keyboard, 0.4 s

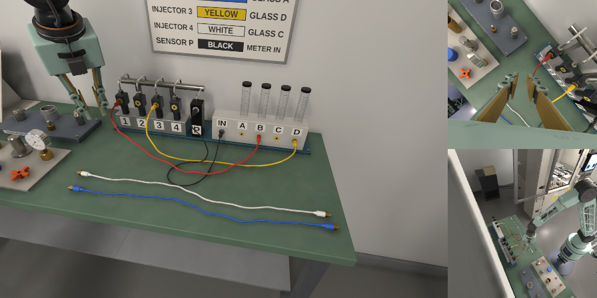R -368 344 615, -14 94 30, 84 -5 54, 26. Base. Camera 508, 2 61 79, 100 -3 0

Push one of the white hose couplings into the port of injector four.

> a5 f22 s37 i1 q15
